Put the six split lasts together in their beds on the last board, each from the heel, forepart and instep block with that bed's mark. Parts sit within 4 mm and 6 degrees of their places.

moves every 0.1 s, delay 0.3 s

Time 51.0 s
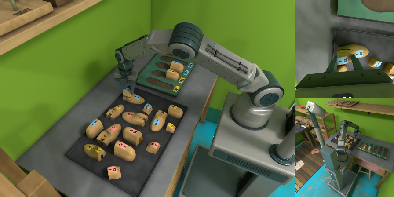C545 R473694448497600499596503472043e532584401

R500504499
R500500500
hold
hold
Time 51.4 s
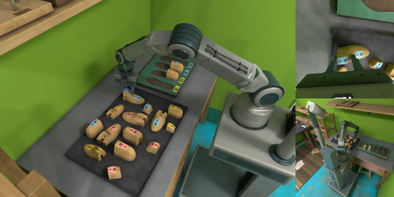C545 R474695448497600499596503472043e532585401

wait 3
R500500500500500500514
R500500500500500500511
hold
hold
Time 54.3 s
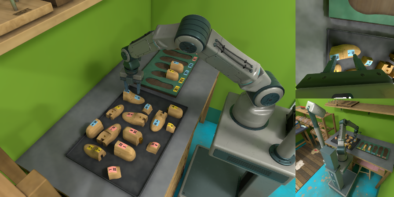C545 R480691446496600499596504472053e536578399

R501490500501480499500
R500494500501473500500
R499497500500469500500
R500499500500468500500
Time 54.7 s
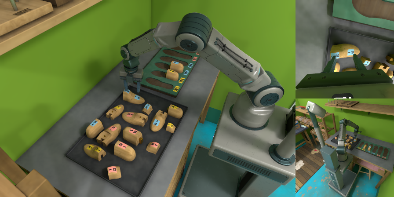C545 R481688446497600499599503484054e537576400

R499499500500468500500
R500498500501468500500
R500498500501468501500e504496505
R500499500500468501500
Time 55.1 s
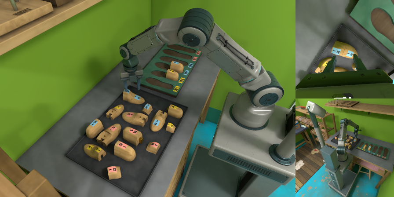C545 R481687446498600498596503528054e539574403

R500499500500467500500
R499498501500468500500
R499498500500469501500
R500500500500474501500
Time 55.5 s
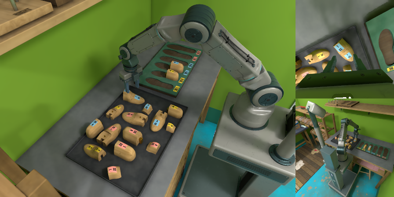C545 R481686446498600498573503569054e541572406

R500502500500479500500
R500504500500486500500
R500506500500492500500
R501506500500496500500
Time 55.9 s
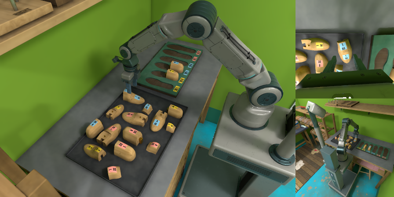C545 R481686446498600497539503592054e543571410

R500505501
hold
hold
hold
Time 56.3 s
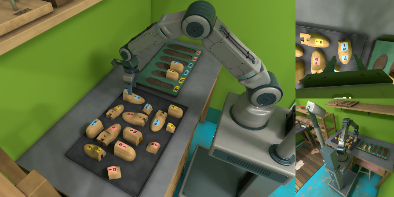C545 R481688446499600497528503596054e543572411

R501505500500500500522
R500512501500499501500
R500521500
R499526500
R500526499
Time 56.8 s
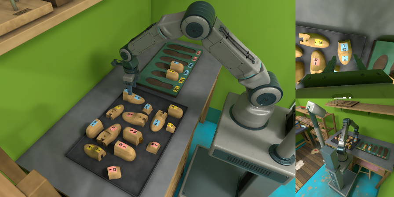C545 R481689447499600497528503596059e542572412

R500521499
R500514500
R500509500
R500506500
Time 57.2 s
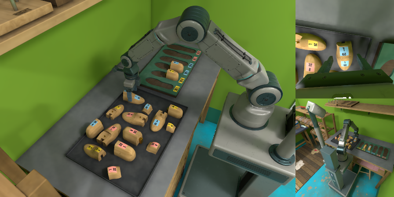C545 R481699447498600497527504596076e539577413

R500504500
hold
hold
hold
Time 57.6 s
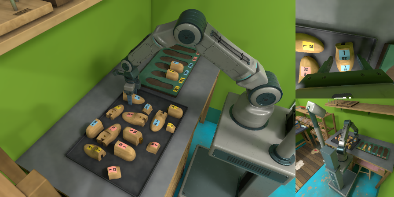C545 R481704446498600497527504596076e537579414

R500499500501500500484
hold
R501500500500500500500
hold
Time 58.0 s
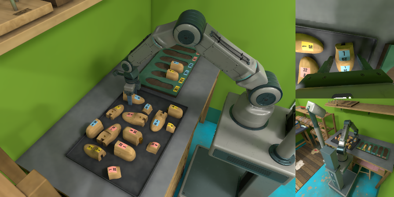C545 R481704447498600497527503596073e537580414

R500500500500500500496
R500500500
hold
hold
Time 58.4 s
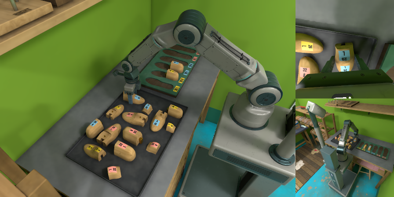C545 R481704447498600497527503596062e537580414

R501493502500502500500
R502488504500505500500
R505486509500512500500
R509489515499520500500e503495498
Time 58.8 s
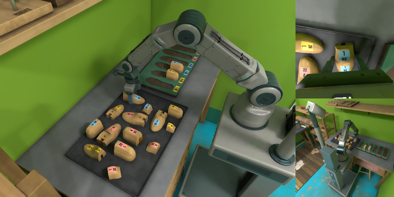C545 R481704447498600497527503596062e537580414

R513490520499527500500
R515491523500530500500
R515491523500531500500
R514492522500531500500
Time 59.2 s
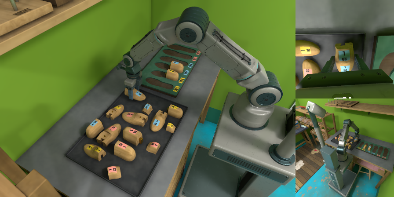C545 R484699451497600497547504588062e539577413

R514492523500532500500
R514492523501532500500
R515492523500531500500
R516493523500531500500
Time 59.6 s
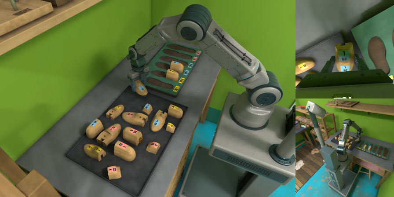C545 R490696460496600499581504558062e540575414

R516493524500531500500
R514492523500531500500
R514491522500531500500
R514491522500531500500
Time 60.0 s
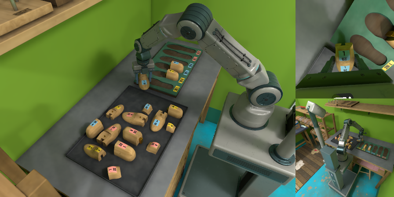C545 R496693470496600501599504516062e541575415

R515491523500532500500
R515491524500532500500e496506503
R516492523500531500500e496506503
R516492523500531500500e498505505
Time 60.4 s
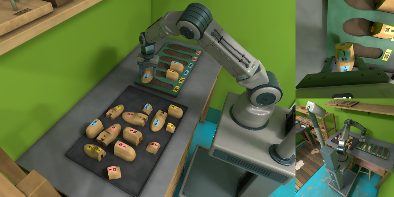C545 R501689480497600502595504470062e541575417

R516492524501531500500e499505508
R515491524500531499500
R514491523500531500500
R515493523500532500500
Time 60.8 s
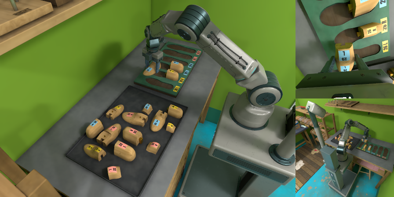C545 R508686490498600503572504431062e540578419

R515493523500532500500
R514492522500531500500
R515492523501531500500
R516493523501531500500
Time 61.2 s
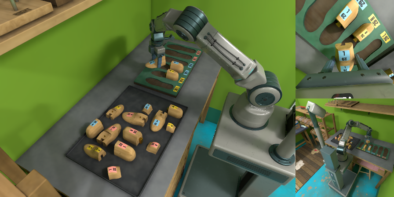C545 R514683500500600504534503406062e539580423

R515498523500531500500
R514504523500530500500
R511515520500526500500e494520515
R508521515500520500500
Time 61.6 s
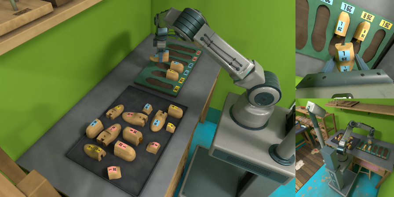C545 R520679510502600504489504401062e539583428

R505522508500512500500
R503518504501505500500
R501513500
R499509500500500500500
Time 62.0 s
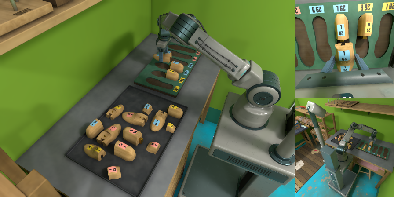C545 R524686518503600502456503410062e537591434

R500505500
hold
hold
hold
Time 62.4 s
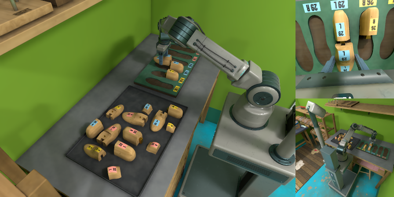C545 R525691519503600503454504411062e536594436

hold
R502500500
R504501499
R505502499499500500500
R505503499
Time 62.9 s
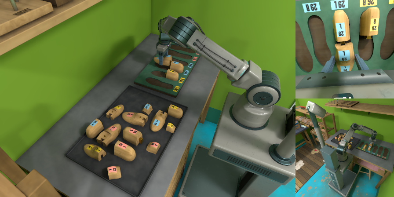C545 R525692518503600503454504411062e536594436

R504504499
R503505499
R501504499
R501503500500500499500
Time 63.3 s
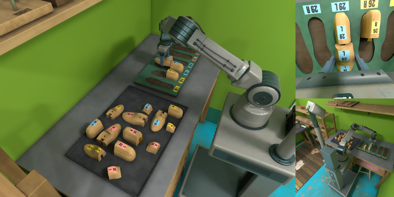C545 R527693518503600502454503411062e536594437

R501502500
R501503500
R501504500
R501505501
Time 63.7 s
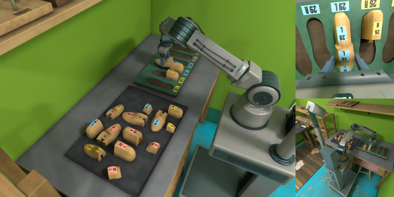C545 R528695518504600502454503411062e536595437

R500505501
R500505500
R500504500
R500504499
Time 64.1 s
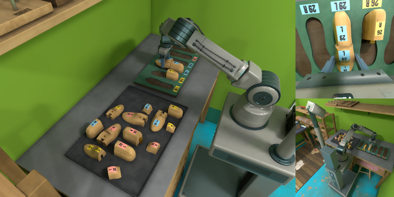C545 R528697518504600502454503411062e536596437

R500505499
R500506499
R500505500
R500504500
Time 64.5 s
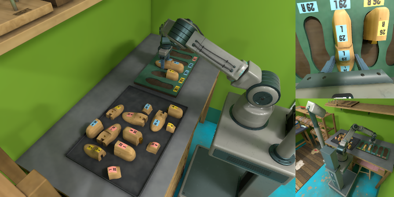C545 R528699518504600502454503411062e536597438

R500503500
R500500500
hold
hold
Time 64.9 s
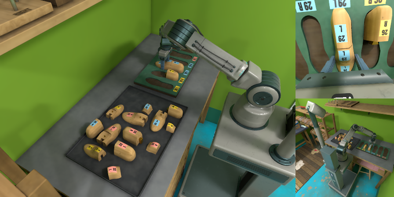C545 R528700518503600502454503411062e536597438

hold
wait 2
R500500500500500500514
R500500501500500500511
hold
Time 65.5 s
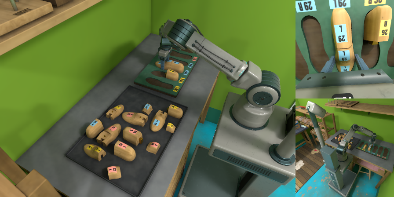C545 R528700518504600502454503411062e536597438

R500500500
hold
hold
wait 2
R499491499
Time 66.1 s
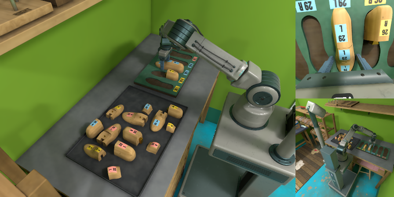C545 R528700518504600502454503411073e536597438

R498480498500499500500
R494468492500494501500
R489462484500489500500
R482465475500483500500
R477473468500477500500
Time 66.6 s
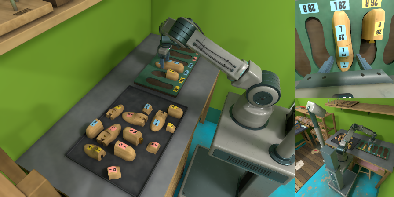C545 R527695517503600502455503411073e536595437

R473484463500474500500
R471493461500473500500e498488470
R471500461500473500500
R472502461500473500500
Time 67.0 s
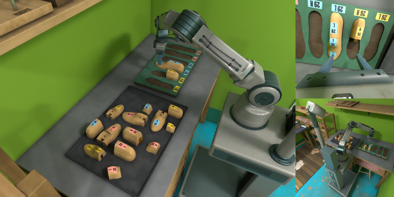C545 R519681506502600503481503402073e538584428

R473501462500473500500
R473501462499473500500
R473502462499473500500
R472502461500473500500
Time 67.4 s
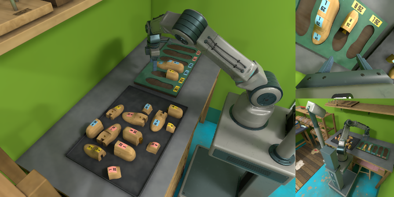C545 R507681489501600504520504402073e537580416

R472502460500473500500
R471502460500473500500
R472501462500473500500e498500482
R473501462500473500500
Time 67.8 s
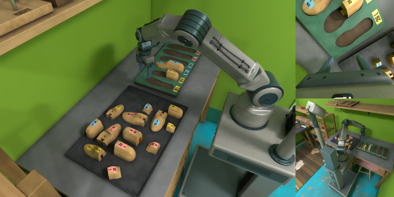C545 R495682473499600504557503418073e538577408

R473502461500473500500
R472503461499473500500
R472503462499473500500
R472503461500473500500
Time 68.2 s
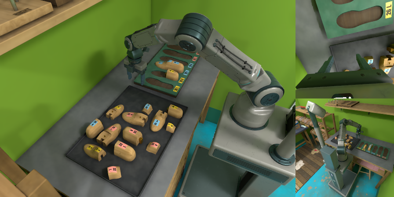C545 R483683456498600503584503446073e537576400

R472503461500473500500
R472503462500473500500
R472502463499473500500
R472502462499473500500
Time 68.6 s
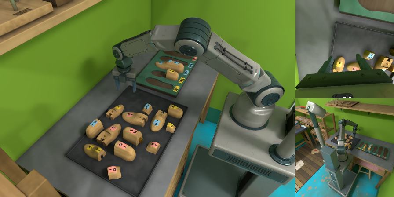C545 R472684440497600502598503483073e536578395

R472502461500473501500e491514489
R471502461500472501500
R472502460500472500500
R472502462500473500500
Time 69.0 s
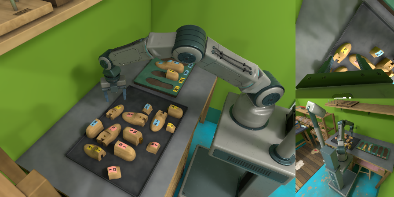C545 R460685424497600500597503522073e533582392

R473502462499474500500
R474503463499475500500
R478504469500478500500
R482504476500482501500
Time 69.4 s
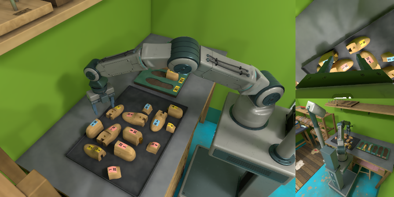C545 R449686407497600499581503559073e530590388

R488505484500488501500
R493506491499494500500
R497505495499497500500
R499504498
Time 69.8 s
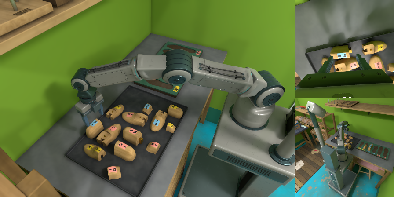C545 R440687395497600498560503580073e525600386

R500502500
hold
hold
hold
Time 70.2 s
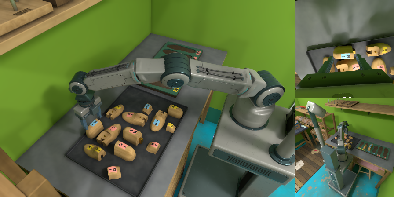C545 R439689393498600498557503582073e524603386

R500501500500500500530
R499504500
R499509499
R499513498501499500500
R500521498
